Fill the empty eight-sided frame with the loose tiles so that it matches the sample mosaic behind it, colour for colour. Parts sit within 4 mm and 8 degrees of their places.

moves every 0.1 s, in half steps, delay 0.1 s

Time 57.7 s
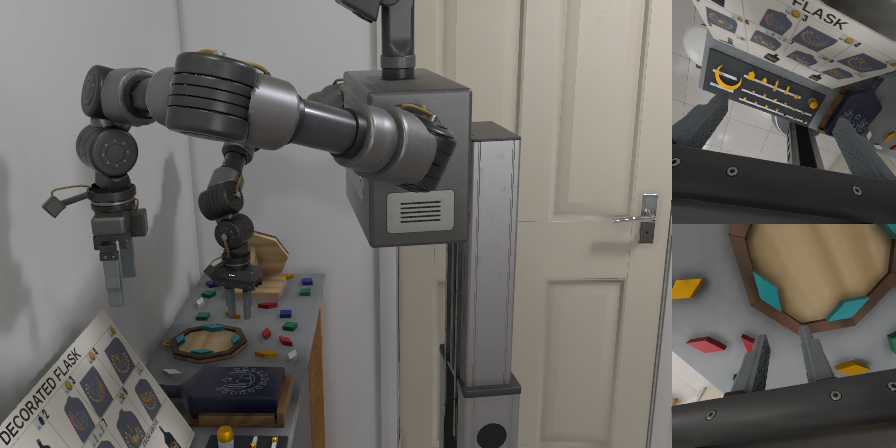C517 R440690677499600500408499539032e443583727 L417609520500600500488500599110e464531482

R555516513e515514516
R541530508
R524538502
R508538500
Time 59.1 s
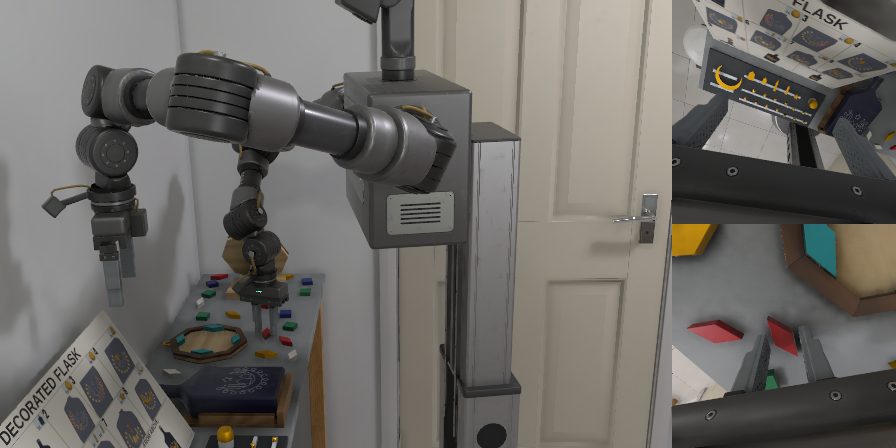C517 R451702680499600500408499538032e446592728 L417608520500600500488500599110e464532482

hold
hold
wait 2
R500492500
R500482500
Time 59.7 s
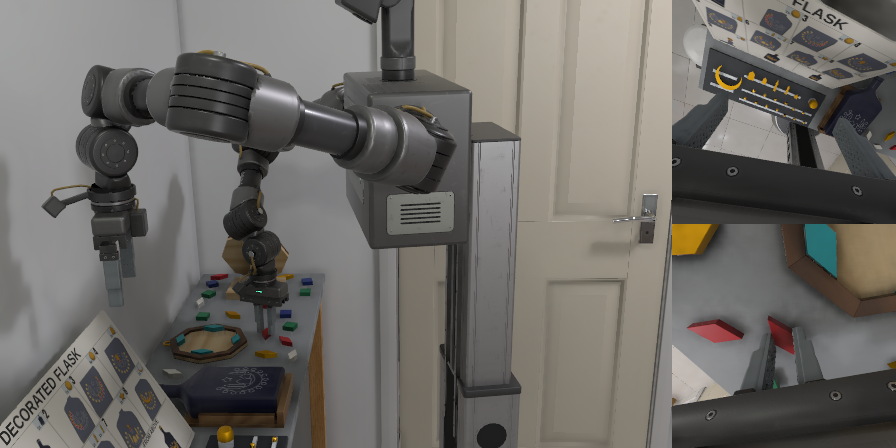C517 R451702680499600500407499537020e446592728 L417608520500600500488500599110e464532482

R499464499
R493452496500498500500
R472452486501488499500
R449462477501478499500e466464471
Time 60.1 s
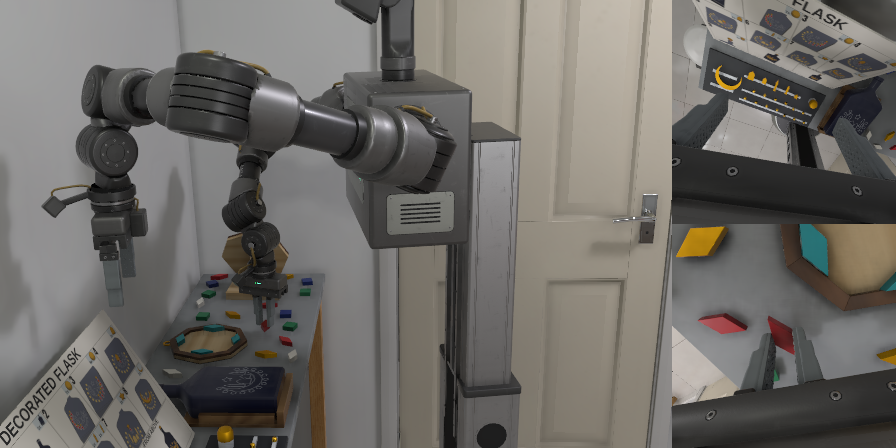C517 R450694679499600500407499536020e445586728 L417608520500600500488500599110e464532482

R433476468500470500500e461470460
R428490467500468500500
R431498467500468500500
R435498468500470500500
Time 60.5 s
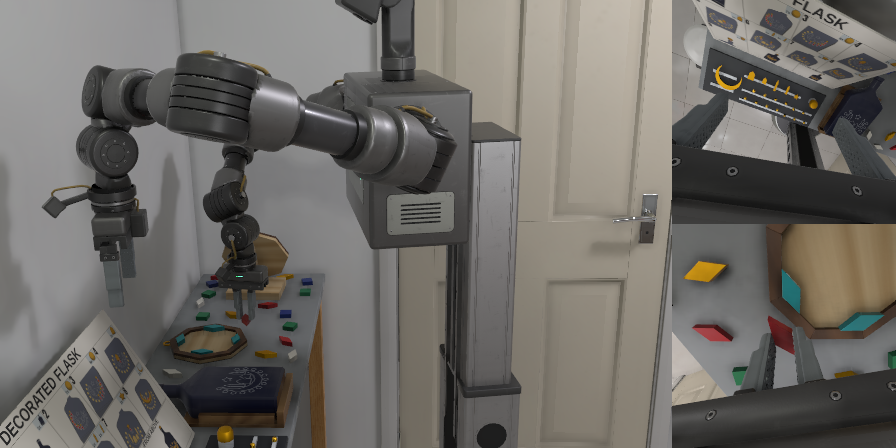C517 R436690672500600500401500515020e437582720 L417609520500600500488500599110e464532482

R438498468500472500500
R444498468500474500500
R445498470501476501500
R447498471500476503500e478488457
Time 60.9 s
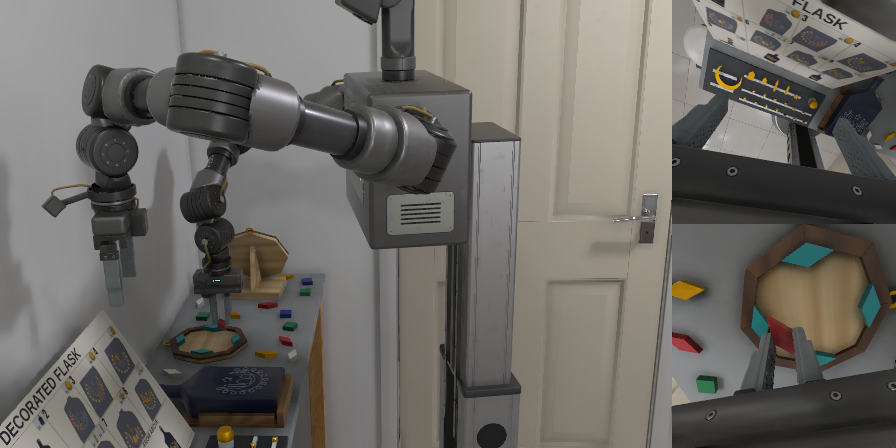C517 R424690666500600500400500495020e432581711 L417608520500600500488500599110e464532482

R449496474499478501500e482488462
R454496478500480500500
R459498481500482500500
R462500481500482500500
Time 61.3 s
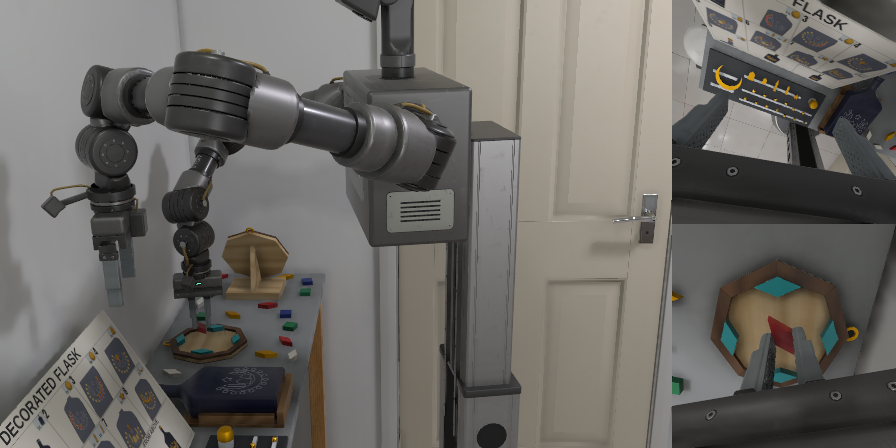C517 R413689660500600500402500479020e429579703 L417609520500600500488500599110e463531482

R466498483500484500500
R470500484500486500500
R478510488499490501500
R483520491500492503500
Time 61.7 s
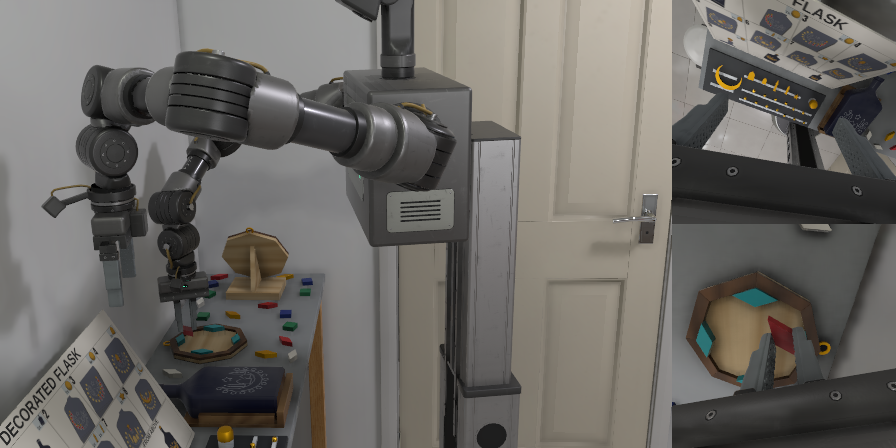C517 R406689657500600500405500468020e427580698 L417609520500600500488500599110e463531482

R493524496
R497522497500498500500
R499520501
R500514500
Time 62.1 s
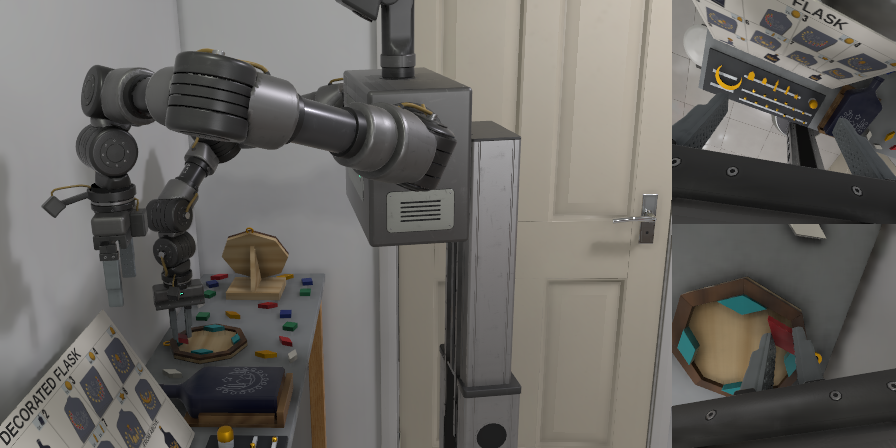C517 R404694656500600500406500466020e427583695 L417608520500600500488500599110e463531482

R500510500
R500506500
hold
hold
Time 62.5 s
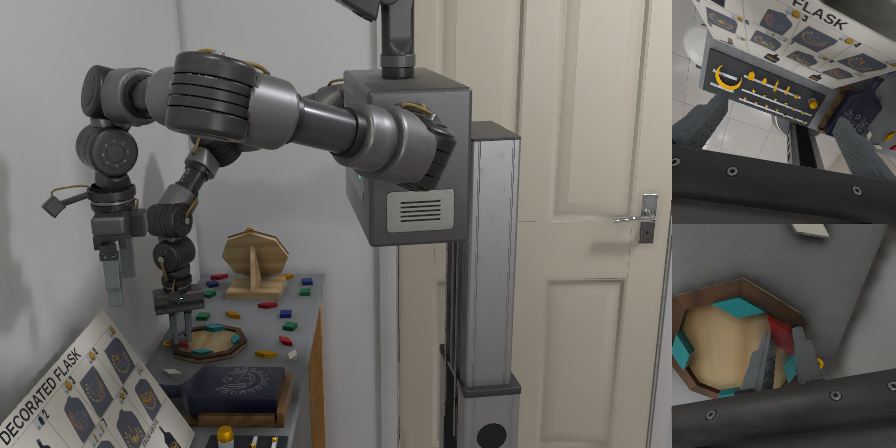C517 R404696656500600500406500466020e427584695 L417608520500600500488500599110e463531482

hold
R501504499
R503506500
R501510501
R500512500
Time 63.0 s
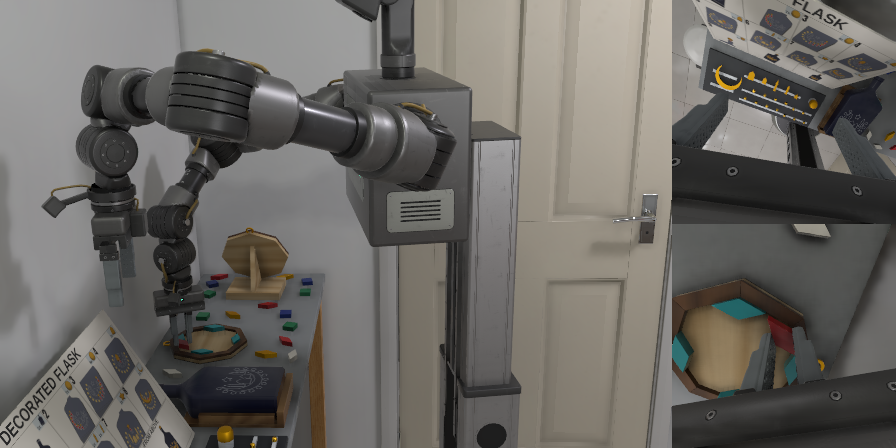C517 R405697656500600500406500466020e427585695 L417609520500600500488500599110e463531482

R500514500
R500510500
R499512499
R499514499
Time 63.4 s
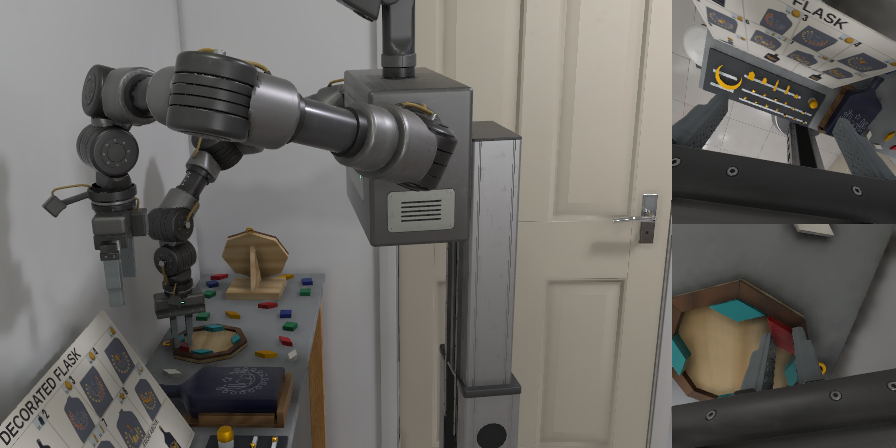C517 R405699656500600500406500466020e427587694 L418608520500600500488500599110e463531482

hold
hold
hold
R499500501500500500515
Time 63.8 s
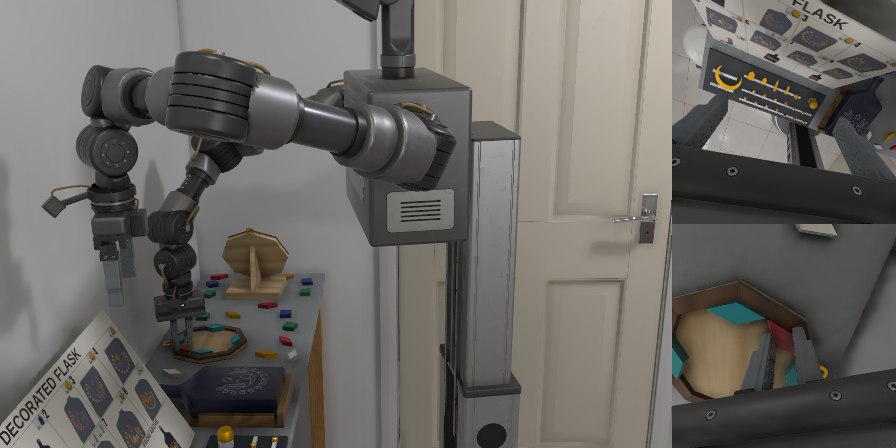C517 R405700656500600500406500465020e427587694 L417608520500600500488500599110e463531482

R499500501500500500512
hold
R500500500
hold
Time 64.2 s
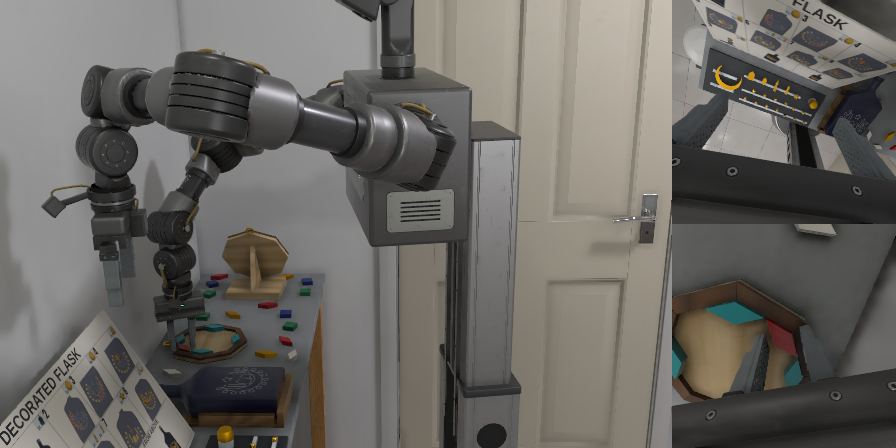C517 R404700656500600500406500465032e427587694 L417609520500600500488500599110e464531482

hold
hold
hold
R500492500
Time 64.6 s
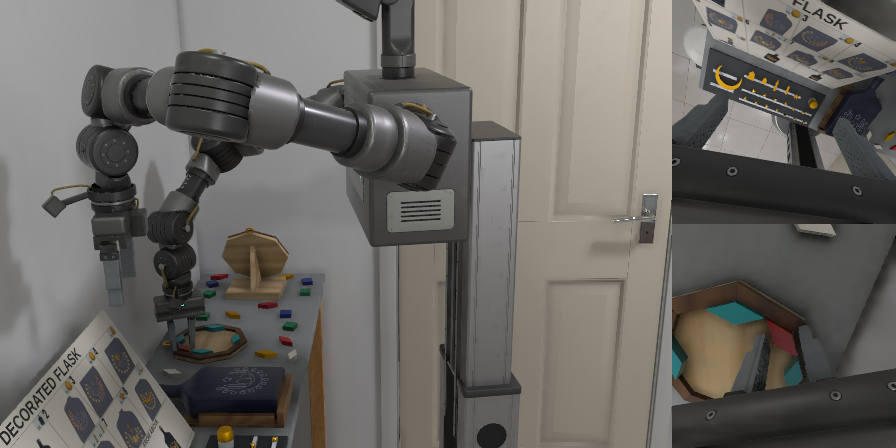C517 R405700656500600500406500465032e427587694 L417608520500600500488500599110e464531482

R500482500
R506466503
R516456504
R539460509
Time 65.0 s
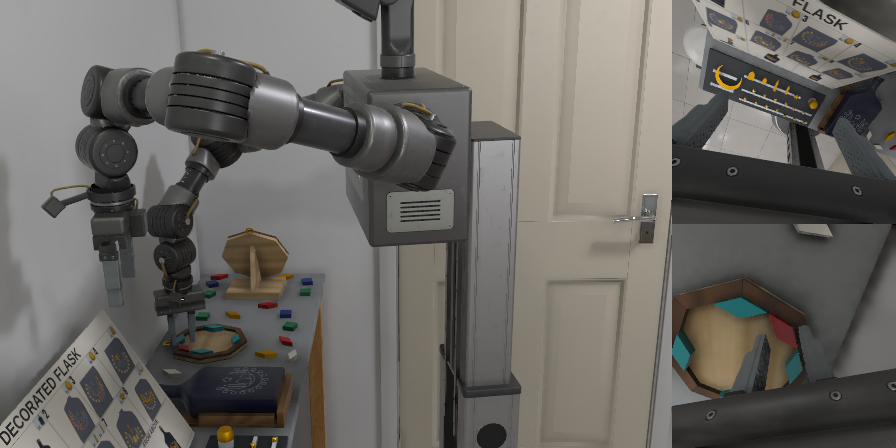C517 R406694656500600500406500465032e427583697 L417609520500600500488500599110e463531482

R566472514500502500500
R587488518
R599496521
R602502521e518508541
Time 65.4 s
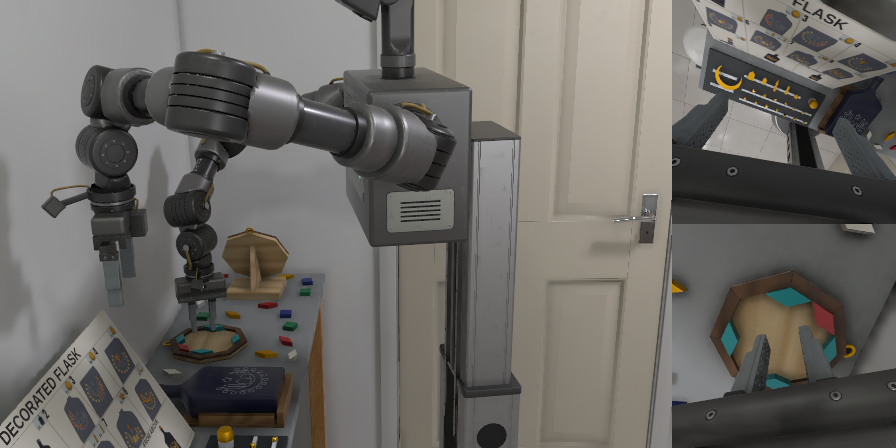C517 R422690660499600500406499466032e431582707 L417608520500600500488500599110e463531482

R599502521e517510534
R595502520e517512528
R595502520
R587502518
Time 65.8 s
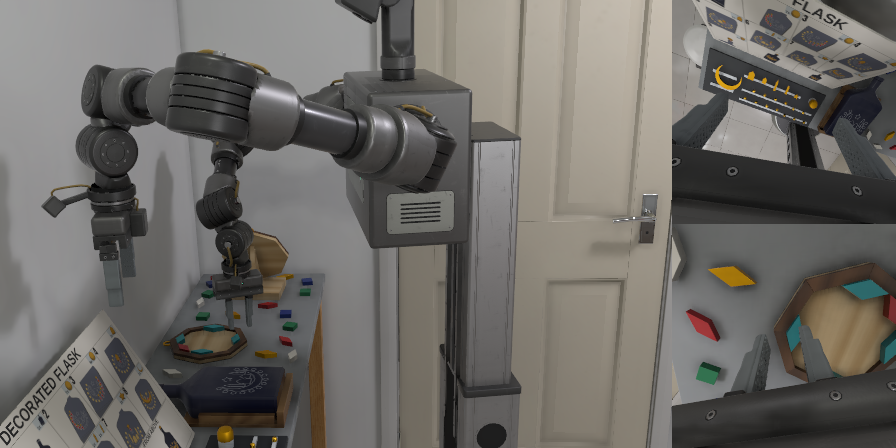C517 R443690664499600500406499466032e434584713 L417608520500600500488500599110e464531482

R582502518e526534530
R576500515e525536526
R566504514
R552518511
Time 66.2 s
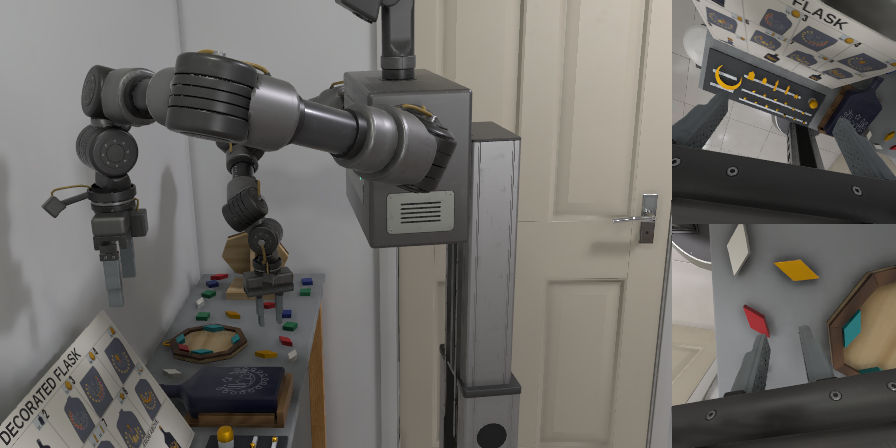C517 R459691668499600500406499466032e439591718 L417608520500600500488500599110e464532482

R535530508
R521536505
R508536503
R501532501500502500500
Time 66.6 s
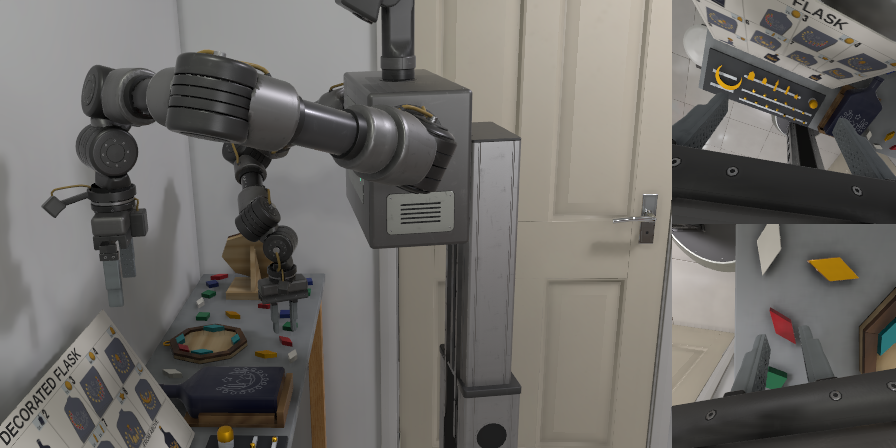C517 R464698669500600500406500466032e442597719 L417608520500600500488500599110e464532482

R500524500
R499516499
R499510499
hold
